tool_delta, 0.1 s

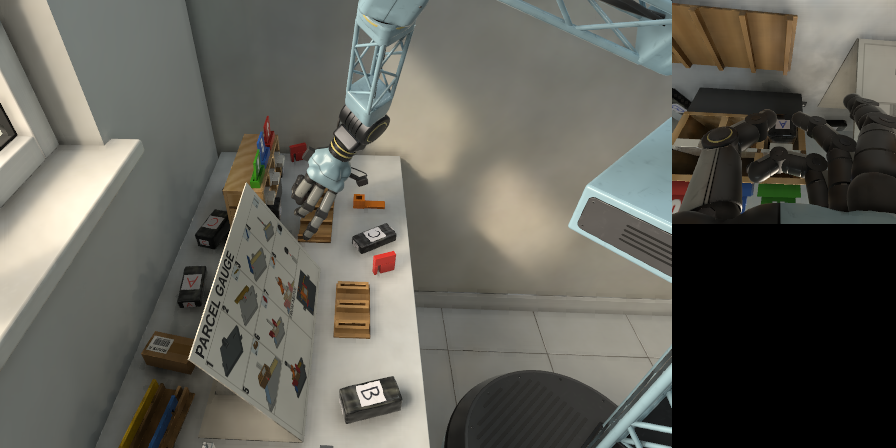R -89 715 875, -53 85 2, -3 0 -100, 20, tips 0 -22 176, 30 87 178, 0 21 178, -30 -25 119. Base. Camera 840, 0 67 74, 100 0 0

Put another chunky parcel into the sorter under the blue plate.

R500500500500500500527t500481500i500499500m500512501r500500500 B500500500
